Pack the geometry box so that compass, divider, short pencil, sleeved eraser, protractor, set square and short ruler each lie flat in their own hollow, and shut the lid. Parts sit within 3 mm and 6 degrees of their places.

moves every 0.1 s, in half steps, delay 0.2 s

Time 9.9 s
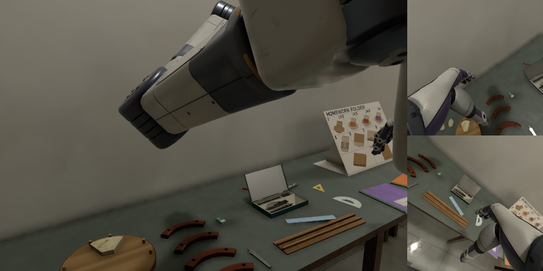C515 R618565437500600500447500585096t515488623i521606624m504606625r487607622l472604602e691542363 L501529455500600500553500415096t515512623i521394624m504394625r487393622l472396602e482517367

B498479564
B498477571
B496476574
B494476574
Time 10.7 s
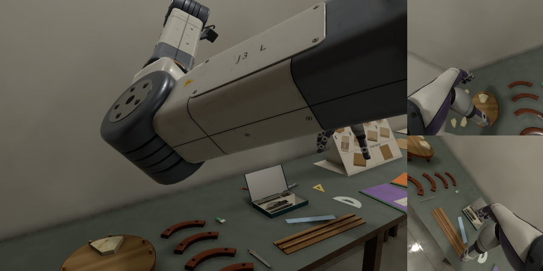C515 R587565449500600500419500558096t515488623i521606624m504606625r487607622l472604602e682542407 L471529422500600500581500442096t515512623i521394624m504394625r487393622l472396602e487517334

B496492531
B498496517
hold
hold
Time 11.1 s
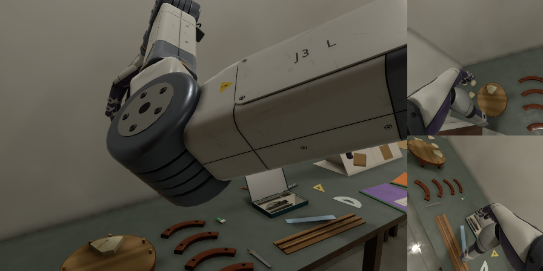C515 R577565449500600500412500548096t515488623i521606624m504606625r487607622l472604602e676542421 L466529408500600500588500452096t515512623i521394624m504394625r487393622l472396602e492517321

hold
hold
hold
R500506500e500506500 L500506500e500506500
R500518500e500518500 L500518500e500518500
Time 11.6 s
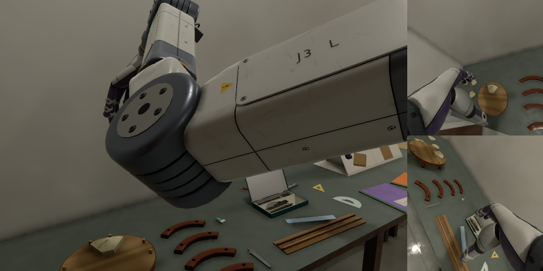C515 R577565449500600500412500548096t515488623i521606624m504606625r487607622l472604602e676542421 L465529407500600500588500452096t515512623i521394624m504394625r487393622l472396602e493517320

R500534500e500534500 L500534500e500534500
R500544500e500544500 L500546500e500544500
R500554500e501548496 L500554500e501552498
R500556500e502548494 L500556500e501552498
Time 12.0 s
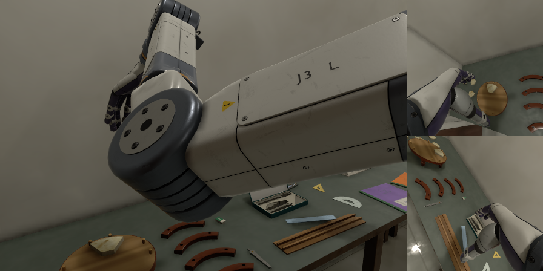C515 R577570449500600500412500548096t515488623i521606624m504606625r487607622l472604602e676545421 L465534407500600500588500452096t515512623i521394624m504394625r487393622l472396602e493520320

R500552500e501546498 L500550500e501548498
R500548500e501546498 L500548500e500546500
R500546500e500546500 L500548500e500546500
R500544500e500546500 L500546500e500546500
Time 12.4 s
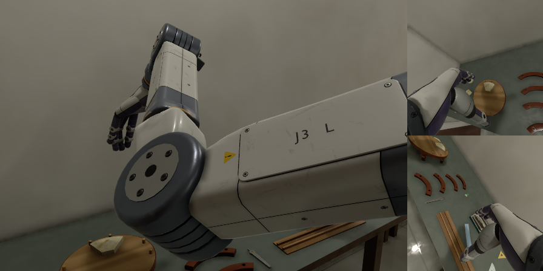C515 R577581449500600500412500548096t515488623i521606624m504606625r487607622l472604602e676555420 L465545407500600500588500452096t515512623i521394624m504394625r487393622l472396602e493530320

R500544500e499546502 L500542500e500544500
R500546500e499546502 L500544500e500546500
R500546500e499548502 L500546500e500548500
R500546500e499548502 L500546500e500548500
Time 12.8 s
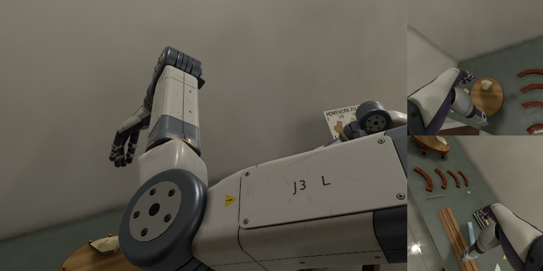C515 R577590449500600500412500548096t515488623i521606624m504606625r487607622l472604602e676564420 L465554407500600500588500452096t515512623i521394624m504394625r487393622l472396602e493540320

R500546500e498548499 L500548500e500548500
R500544500e499546502 L500544500e500546500
R500534500e498544506 L500534500e499540502
R500520500e497530508 L500520500e499526504
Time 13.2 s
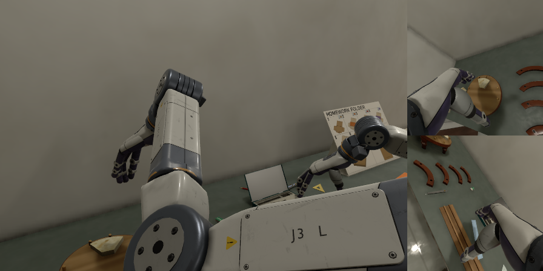C515 R577600449500600500412500548096t515488623i521606624m504606625r487607622l472604602e676574420 L465564407500600500588500452096t515512623i521394624m504394625r487393622l472396602e493550320

R500508500
hold
R500502500
hold
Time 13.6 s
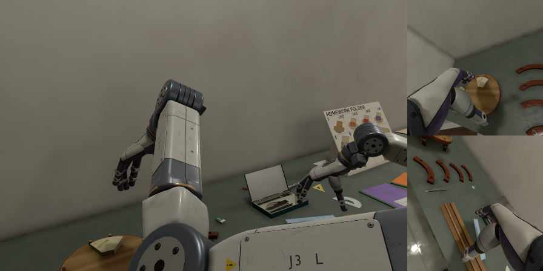C515 R577603449500600500412500548096t515488623i521606624m504606625r487607622l472604602e676580421 L465567407500600500588500452096t515512623i521394624m504394625r487393622l472396602e493555320

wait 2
Ri499500500m500496500
Ri497500500m500476497r500484501l500495502
Ri496500500m501450480r500456492l502471507
Ri495500500m502445456r502438465l506442491
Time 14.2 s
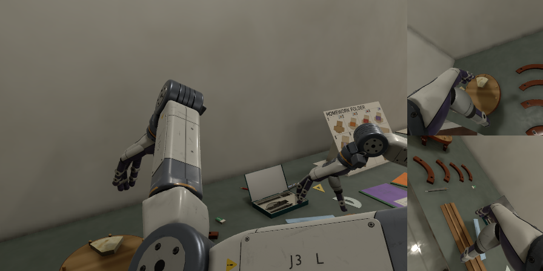C515 R577603449500600500412500548096t515488623i521606624m504605625r487607622l472604602e676580421 L465568407500600500588500452096t515512623i521394624m504394625r487393622l472396602e493555320

Rm502466457r503452448l507442463
Rm501488473r502478457l505467455
Rm501497492r501497480l501493467
Rm500499495r500500495l500500489
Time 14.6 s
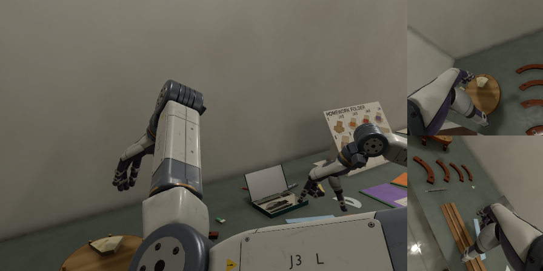C515 R577603449500600500412500548073t515488623i516605624m506546586r489543590l478546594e676580421 L465568407500600500588500452096t515512623i521394624m504394625r487393622l472396602e493555320

Rr500500498l501500498
Rm500500497r500500498l500500498
Rr500500498l500500498
R496502501t500505502i500490502r500501498l500500498
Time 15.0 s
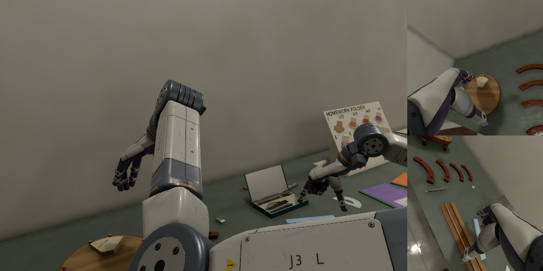C515 R577603449500600500412500548072t515488623i515605624m506544575r490539569l479538562e676580421 L465568407500600500588500452096t515512623i521394624m504394625r487393622l472396602e493555320

R473516510497504501500t500512501i500483498
R448532520495506502500i500484497
R426534531492510506500t500511499i500487489
R413528535489512507500t500510494i501488485
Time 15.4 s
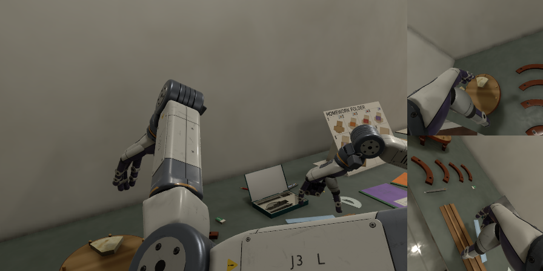C515 R574605450499600499413500549056t515496625i515591624m506544574r490540567l479539560e674581422 L465568407500600500588500452096t515512623i521394624m504394625r487393622l472396602e493555320

R406524537489512507500t500512487
R402524538491514507500t500512484i500498493
R397526540491514507500t501508491i500501500
R392528543490514509500t500505499i501495499m500500499r500500498l500501499
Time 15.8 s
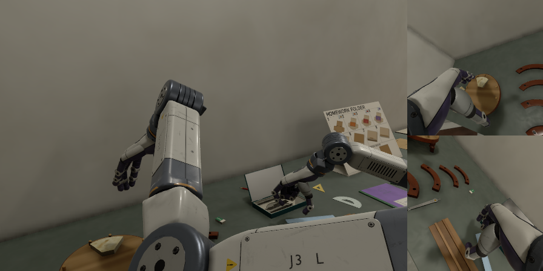C515 R556611457495600492417500556035t516511616i516577608m506544574r490540566l479539560e658588431 L465568407500600500588500452096t515512623i521394624m504394625r487393622l472396602e493555320

R394526543490514509500t500501498i500498499m500499500r500500499
R397524540490514509500t499502500i500497499m500500499l500500499
R396522536490514509500t501509495i501493497m500500497r500500498l500500498
R396520536492514510500t501500497i500502500m500501500r500500501l500500501
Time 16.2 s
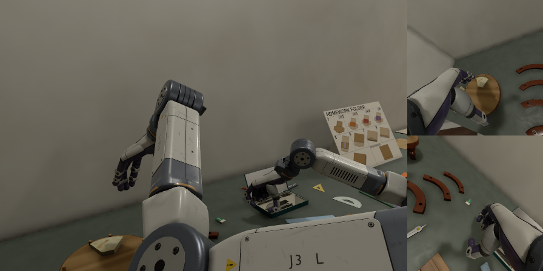C515 R535617465489598486423500564027t516517609i516575607m506543574r490540565l478539559e638594435 L465568407500600500588500452096t515512623i521394624m504394625r487393622l472396602e493555320

R403520534492514510500t500498498m500500501
R410522532492512510500m500500502
R428526526495510509500
R447524519497508508500
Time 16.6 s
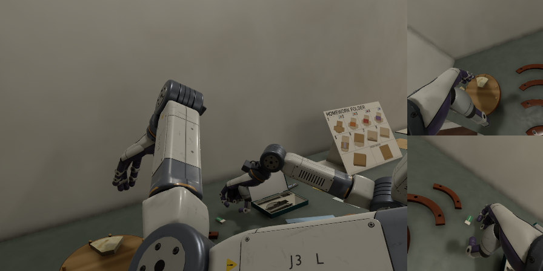C515 R514621473482596481429501570027t516518606i516576607m506544574r490540566l478539560e617596435 L465568407500600500588500452096t515512623i521394624m504394625r487393622l472396602e493555320

R471518511499506504500 L500500500
hold
hold
hold
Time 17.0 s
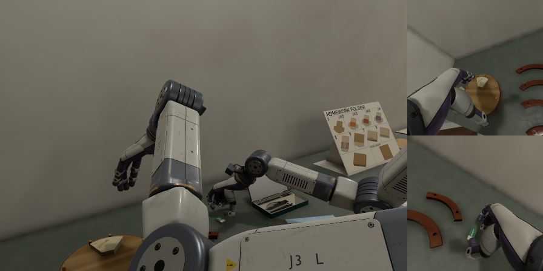C515 R504625476477595479432500574028t516517607i516577607m506544574r490540566l478539560e606595434 L465568407500600500588500452096t515512623i521394624m504394625r487393622l472396602e493555320

R500500500
R500502500
R503518499
R508534496500498500500
R508540496
